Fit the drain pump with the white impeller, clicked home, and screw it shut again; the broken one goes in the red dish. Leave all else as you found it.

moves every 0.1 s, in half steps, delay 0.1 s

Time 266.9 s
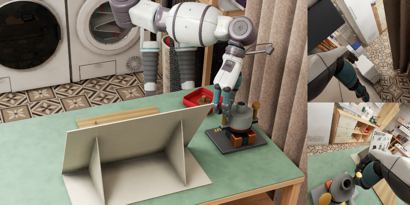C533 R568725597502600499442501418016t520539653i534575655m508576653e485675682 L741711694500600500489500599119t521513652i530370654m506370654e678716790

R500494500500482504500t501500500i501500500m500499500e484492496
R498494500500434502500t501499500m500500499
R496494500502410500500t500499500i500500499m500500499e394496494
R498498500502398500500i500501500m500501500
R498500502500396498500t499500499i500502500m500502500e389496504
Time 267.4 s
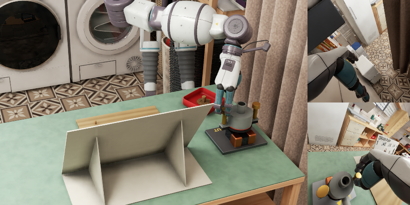C533 R568724596499600500466500406020t521537653i535577654m508577653e481674681 L740711694500600500489500599119t521513652i530370654m506370654e678716790

R498500502502396498500t500498499i500504500m500504500
R496498502502398498500t500497499e419490507
R498500500502404496500m500501500e439484505
R496500500500414496500t500499500i499502500
R498498498500422496500t501500501i499499500m501502501
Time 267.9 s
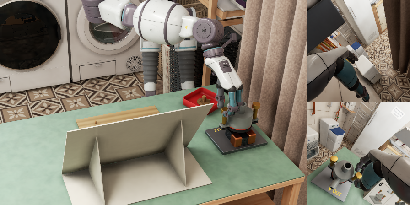C533 R568725597498600500543501410026t520534652i535581654m508581653e460672682 L740711694500600500489500599119t521513652i530370654m506370654e678716790

R498504500502424496500t501503501i499495500m501499501
R500504498502430496500t501504501i500495500m501497501
R500502498500472496500t501505500i500495500e504498498
R500502500500526498500t500505500i500501500m500495500
R500498502500562500500t501504499i499499500m500499500e488502503
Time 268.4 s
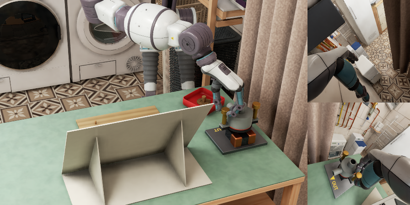C533 R568725596500600500582500443021t521537654i534577655m509579655e459672683 L741711694500600500489500599119t521513652i530370654m506370654e678716790

R502502502500574500500t501513496i498493498m500496498
R502502500500578500500t503521493i498487496m499491496
R502500500500584500500t503522492i498486495m499489495
R502500500500590500500t503524492i498485495m499488495e547502493
R504500500500596502500
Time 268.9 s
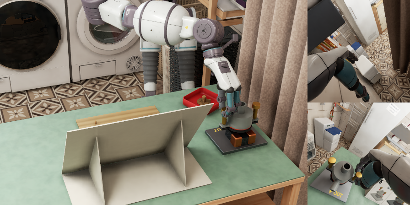C533 R568725597501600501528500404016t521540653i534577654m508577654e460673683 L741711694500600500489500599119t521513652i530370654m506370654e678716790

R504500500500600504500m500490496
R504500500500602504500e607500494
R504498498500600504500
R504498498500592504500
R502498498500578504500e606492506
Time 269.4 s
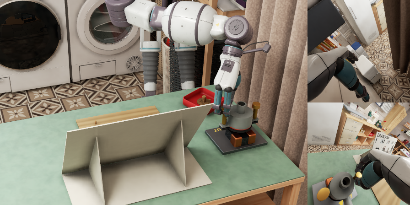C533 R568725597502600500445501417016t520540653i534576654m509576653e481674681 L741711694500600500489500599119t521513652i530370654m506370654e678716790

R502498500500548504500t505522493i497488496m500492497
hold
R500498500502504502500
Rt504521493i498488496m500492497
hold
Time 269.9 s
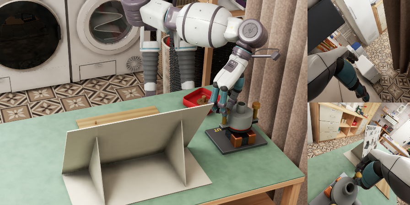C533 R568725597500600500423500436016t520540653i534576655m509576654e496674682 L741711694500600500489500599119t521513652i530370654m506370654e678716790

R500498500500496500500t503514496i498492497m500495498
R500498500500474500500t501505499i499497499m500498499
R500496500500446500500t500499500i499500500m500501500
R500496500500420500500i500501500e400498493
R500496500500406498500
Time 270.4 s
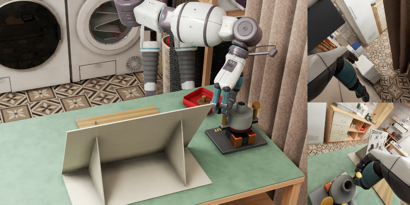C533 R568725597499600500441499419020t520538653i534577655m509578654e490674682 L741711694500600500489500599119t521513652i530370654m506370654e678716790

R498498502500398498500t500500499i500501500m500500499e385496502
R498500504502398498500t500498500i500503500m500502500
R498500502502398498500t499497500i500503500m500503500
R498504500502400496500m500503500e425488506
R498502498500408496500t500499500e441480504
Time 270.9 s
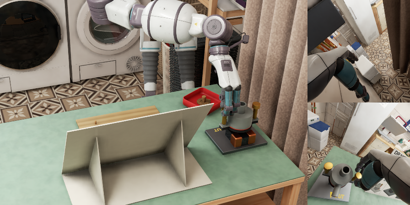C533 R568725597498600500525500403025t520535653i534580655m509581654e465673682 L741711694500600500489500599119t521513652i530370654m506370654e678716790

R496498498500420496500i500501500
R498500500502426496500t501502500i500498500m500499501
R498502500502428496500t501505500i499495500m500496501
R500502498502436496500
R500502498500484498500t501504500i500496500m500495500e502498500
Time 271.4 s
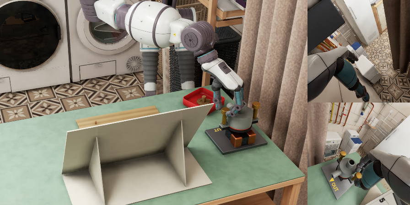C533 R568725597499600499581500441021t521537653i534578655m509580655e458671682 L741711694500600500489500599119t521513652i530370654m506370654e678716790

R500504500500536498500t501504499i500498499m500498499
R500502502500566498500t501514496i499494498m500495497e488502503
R502502502500574498500t502523492i498489496m500491495
R502500500500578500500t503524492i498488496m500490495
R504500500500584502500i498487496m499489496
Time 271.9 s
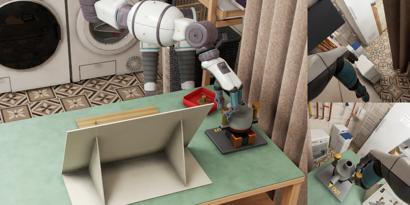C533 R568725597501600500559500419017t521540653i534577655m509577654e457671683 L740711694500600500489500599119t521513652i530370654m506370654e678716790

R504500500500592502500m499489496
R504500500500598502500e574502490
R504500500500600502500t504524492m500490496
R504500500500602504500
R502500500500600504500e619496499
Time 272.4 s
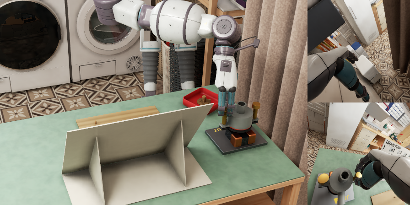C533 R568725597502600500473501404016t520540653i534576654m509576654e471673681 L741711694500600500489500599119t521513652i530370654m506370654e678716790

R502500500502590504500
R502500500502566504500t502517495i498492497m500493497
R500498500502512504500t501505498i499498499m500498499
R500496502500456502500t501500500i500501500m500501500
R498496502500420502500t500499500e402496493
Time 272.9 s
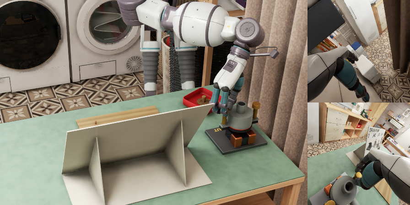C533 R568725597500600500432500426018t520538653i534577654m509577654e492673682 L741711694500600500489500599119t521513652i530370654m506370654e678716790

R498496502500404500500i500501500m500501500
R498498502502396500500t499500500i500501500e389492502
R498500502502396498500t500498500i500503500m500503500
R498498500502398498500
R498502500502402496500e429486506
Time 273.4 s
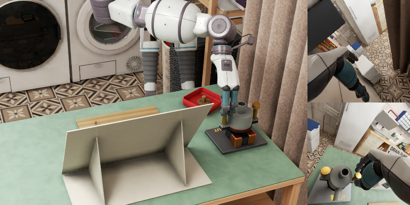C533 R568724597498600500502500400022t520537653i534579655m509579654e467672681 L741711694500600500489500599119t521513652i530370654m506370654e678716790

R498500498500410496500
R496498498500420496500i500501500e470488503
R498502500502424496500t501503500i499498500m500498500
R500502498502426496500t501505500i499495500m500496500
R500506498502444496500
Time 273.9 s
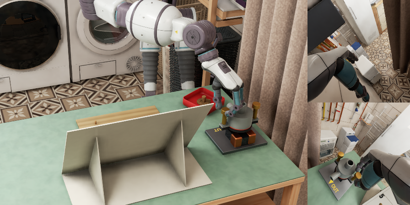C533 R567725597499600499575500434023t521536653i534580655m509580654e457669682 L741711694500600500489500599119t521513652i530370654m506370654e678716790

R500504498500496498500t500502500i500499500m501500500
R500500500500544500500t501510497i500496498m500497498
R500500502500568500500t502519494i499492497m500493497
R502500502500574498500t503524492i498488496m499490496
R504498500500580500500i498488496
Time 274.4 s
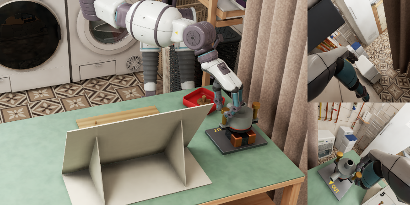C533 R567726597500600500562500422017t521540652i534578654m509577653e457670682 L741711694500600500489500599119t521513652i530370654m506370654e678716790

R504498500500586500500t504523492i498487496m499490496
R506498501500592502500
R504498500500598502500m500491497
R504498500500602504500m500492497e598500491
R504498498500602504500
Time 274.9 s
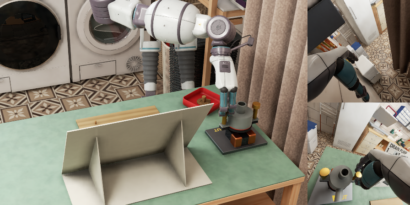C533 R568726597502600501487501401016t521540653i534578654m509575653e467672681 L740711694500600500489500599119t521513652i530370654m506370654e678716790

R504498498500598504500
R504498498500588504500e614496504
R504498500500556504500t503515496i498493498m500495498
R502496500500500504500t501502500i500499500m500499500
R500494498500448502500t501499500i500501500m500500499
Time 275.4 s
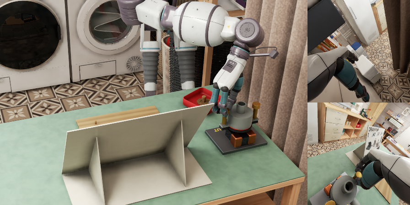C533 R568725597501600499428500431017t520540653i534578654m509576653e491672681 L741711694500600500489500599119t521513652i530370654m506370654e678716790

R498494498502414500500m500500499e402494495
R498496500502400500500t500500499i500501500m500501500
R498498502500396500500t500500499i500502500m500501500e389492504
R498502502500396498500t500499499i500502500m500502500
R498500502502398498500m500502500
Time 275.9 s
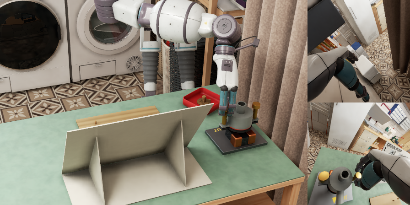C533 R568725597498600499496499400022t521537652i534580654m508578653e471671681 L741711694500600500489500599119t521513652i530370654m506370654e678716790

R498500500502404496500m500502500e435484505
R498498498500412496500
R498496498500420496500
R500502500502426496500t501500501i499497500m501499501
R500504498502428496500t501502501i499496500m501497501
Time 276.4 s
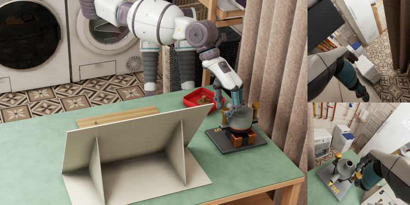C533 R568725597499600499568500426024t521536652i534580654m508580653e457668682 L741711694500600500489500599119t521513652i530370654m506370654e678716790

R500504498502452498500i499496500e510504499
R502502500500506498500t500503500i500501500m500501500
R502500500500550498500t500499500i500499500m500499500
R500500502500570498500t501508498i499495499m499496499e494502503
R502500502500576500500t502518495i499490497m499491497
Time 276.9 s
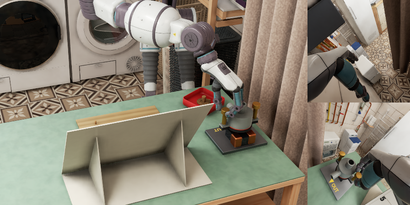C533 R568725597500600500570500429022t521537653i534578655m509579654e457668682 L741711694500600500489500599119t521513652i530370654m506370654e678716790

R502500500500582500500t503525492i498487496m499488495
R504500500500588502500t503523493
R504500500500594502500t503523492i498487496m500488495e561502491
R502500500500598502500
R502500500500600502500
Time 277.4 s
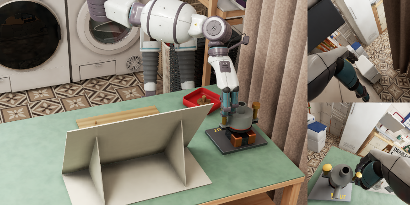C533 R568725597501600501501501400016t521540653i534576654m509577654e464670681 L741711694500600500489500599119t521513652i530370654m506370654e678716790

R502500500500602504500e615500496
R504500500500596504500
R502500500500586504500
R502500500502562504500
R502500500502530504500
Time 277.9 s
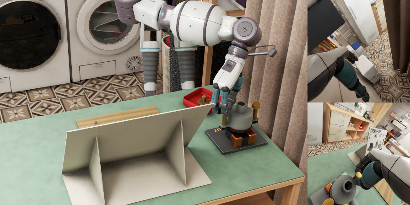C533 R568725597502600499428501430016t521540652i534576654m509577654e489671681 L741711694500600500489500599119t521513652i530370654m506370654e678716790

hold
hold
hold
R500498502500472500500t502512497i499494498m499494498e463496492
R500496502500442500500t499500500i500499500m500499500
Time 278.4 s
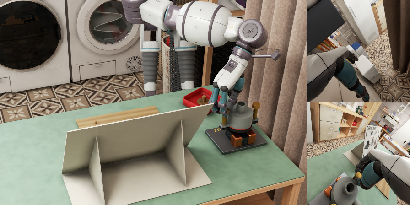C533 R568725597500600500424500435016t521540652i534576654m509577654e495671682 L741711694500600500489500599119t521513652i530370654m506370654e678716790

R498494502500418500500t500499500i500501500m500501500e396494493
R498494500502404500500
R498496500502398498500t500500499i500501499m500501499e389492502
R498502502502398496500t500500499i500501500
R498502500500400496500t500498500i500503500m500503500
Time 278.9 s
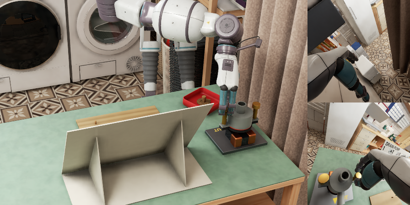C533 R568724597498600500491500400021t521537652i535578654m509579654e473669680 L741711694500600500489500599119t521513652i530370654m506370654e678716790

R498502500500402496500t500497500e427488508
R498500500500410496500t500498500m501502500
R496496498502420496500e468486502
R498502498502426496500t501501501i499498500m500498500
R498502496502428496500t501503501i499495500m499496500
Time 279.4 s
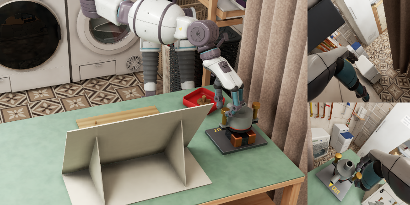C533 R568725597498600500565501424026t521535652i535581654m510582654e457667682 L740711694500600500489500599119t521513652i530370654m506370654e678716790

R500504498500440496500m499496500
R500502498500488498500t500504500i500496500m500495500
R500504502502538498500t500504499m500499499
R500500502502566500500t501514496i499494498m500496498
R500500502500574500500t503522493i498490496m499492496
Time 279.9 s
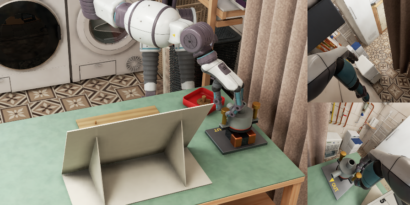C533 R568725597500600500578500437020t521537653i534577655m509578654e457668682 L741711694500600500489500599119t521513652i530370654m506370654e678716790

R502500500498578500500t504524492i498488496m499488496
R502500500498586500500i498487496m499488495
R502500500500592502500
R502500500500598502500
R502500500500600502500m500489496e593502492
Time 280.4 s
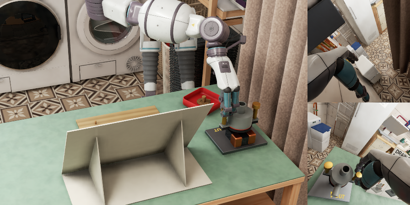C533 R568725597501600501509500400016t521540652i535576655m508577653e462669681 L740711694500600500489500599119t521513652i530370654m506370654e678716790

R502500500500602502500
R502500500500600504500
R502500500500590504500e617498501
R502498500502568504500t502517495i498492497m500493497
R500496500502512504500t501505499i499498499m500498499
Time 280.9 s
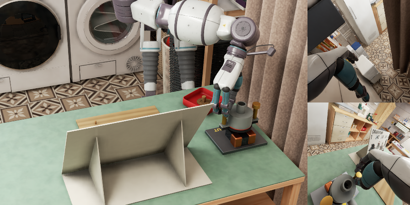C533 R568725597502600499432501427016t521540653i535575654m509576654e487670680 L741711694500600500489500599119t521513652i530370654m506370654e678716790

R498494500500458504500t500499500i500501500m500501500
R496494500500420502500e404492494
R496494502500404500500t500499500i500501500
R498498502502398498500m500501500e387494504
R498500500502396498500t500498500i500503500m500503500
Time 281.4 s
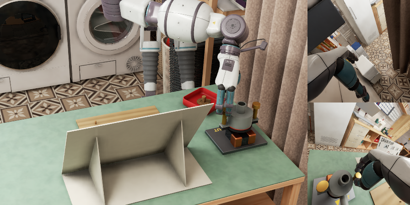C533 R568725597499600500475499403021t521537653i535578655m509578654e477669680 L740711694500600500489500599119t521513652i530370654m506370654e678716790

R498498500500398496500m500503500e413496509
R498500500500402496500e429486508
R496498500500412496500i500502500
R498498498500420496500i499502500e472492503
R498506498502426496500t500503500i499497500m500499500
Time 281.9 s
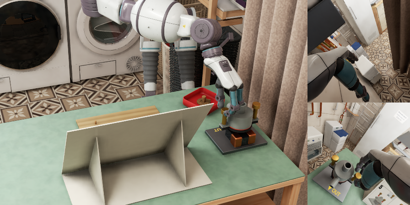C533 R568724597498600499555500417026t521535653i535581655m509581654e458666682 L741711694500600500489500599119t521513652i530370654m506370654e678716790

R498504496502428496500t500505500i499495500m500496500
R498502498502442496500i499495500
R500502500500492498500t500501500i500499500m500496501
R500502500500542500500i500498499m500501500e490502503
R500500502500568500500t501511497i499494498m500497498
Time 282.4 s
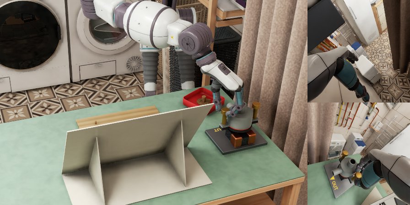C533 R568725597500600500581500441020t521538653i534578655m509578655e458668682 L741711694500600500489500599119t521513652i530370654m506370654e678716790

R500500502500572498500t502521494i498489497m500492496
R500500500500576500500t503525491i498487496m499488495
R502500498500584500500t503523492
R502500498500590502500t503523492i497486496m499488495e553496490
R502498498500596502500i497487496
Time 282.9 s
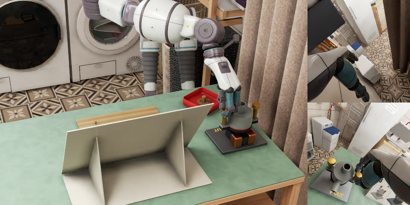C533 R568725597501600501525500403016t521541653i535576654m508578654e459668682 L741711694500600500489500599119t521513652i530370654m506370654e678716790

R502500498500602504500
R500500498500604504500e609500494
R500500498500600504500
R500498498500588504500t503522492i498488496m500490496
R500498500500566504500t502516495i498492497m500493497
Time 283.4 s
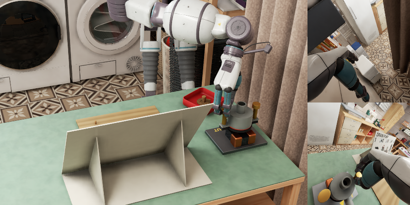C533 R568725597502600500442501418016t521540653i534576655m508577654e482669680 L741711694500600500489500599119t521513652i530370654m506370654e678716790

R498496500500512504500t501505499i499498499m500498499e522492500
R496494500502458504500t501500500i500501500m500501500
R496494500502420502500t500499500
R496496500500404500500i500501500m500501500e388494498
R496500502500396498500t499500500i500501500m500501500
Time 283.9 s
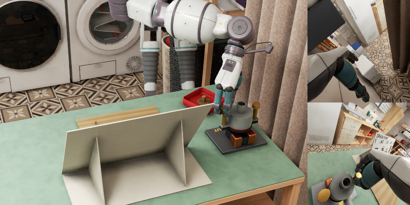C533 R568725597499600500458500409020t522537653i534578655m508578654e483668680 L741711694500600500489500599119t521513652i530370654m506370654e678716790

R498500502502396498500t499498499i500504500m500503500e395494507
R498502500502398498500i500503500
R498498500500402496500m500501500e429484508
R496500500500412496500t500499500i500501500
R496496498500422496500e469490505
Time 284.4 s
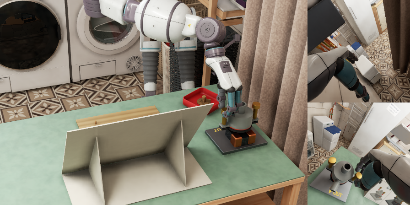C533 R568725597498600500543500410025t521535652i534581655m508581654e460666681 L741711694500600500489500599119t521513652i530370654m506370654e678716790

R500502500502426496500t501500501i500497500m501500501
R500504498502428496500t501503501i500495500m501497501
R500506498502440496500t501504501i499494500m501496501
R500506498500484498500t500505500m500495500
R502502500500534498500t500504499i499497499m500498499e490502501
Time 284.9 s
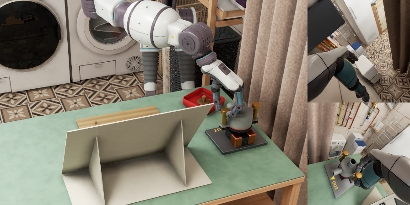C533 R568726597500600500585500447021t521537654i534577655m509578655e458667682 L741711694500600500489500599119t521513652i530370654m506370654e678716790

R500498502500562500500t501514496i499494498m499495497
R500500502500570500500t503522492i498490496m499491495
R500498500498572500500t503521493i498489497m499490496
R502498500498580500500t503522493i498488496m500489496
R502498500500588502500t503522493m500489496e547498493
